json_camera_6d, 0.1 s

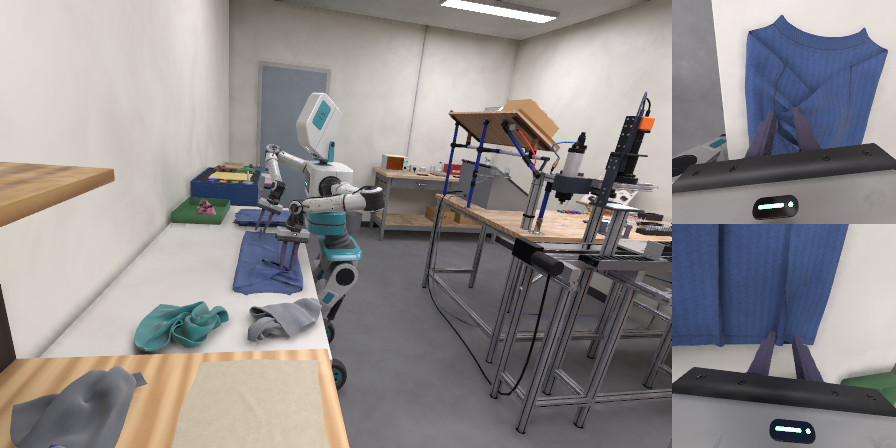R -416 29 1863, -42 88 21, -89 -36 -28, 32. L -207 178 1399, -22 95 22, -90 -11 -42, 32. Base. Camera 1455, 9 -95 -29
{"right": {"position": [-0.416, 0.029, 1.863], "rotation": [0.170, 0.299, -0.939, -0.892, -0.358, -0.276], "gripper": 0.032}, "left": {"position": [-0.207, 0.178, 1.399], "rotation": [0.375, 0.294, -0.879, -0.901, -0.110, -0.420], "gripper": 0.032}, "base": [0.000, 0.000, 0.000]}

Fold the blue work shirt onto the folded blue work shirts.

{"right": {"position": [-0.411, 0.024, 1.863], "rotation": [0.170, 0.303, -0.938, -0.897, -0.346, -0.275], "gripper": 0.032}, "left": {"position": [-0.203, 0.173, 1.398], "rotation": [0.394, 0.295, -0.870, -0.895, -0.090, -0.436], "gripper": 0.032}, "base": [0.000, 0.000, 0.000]}
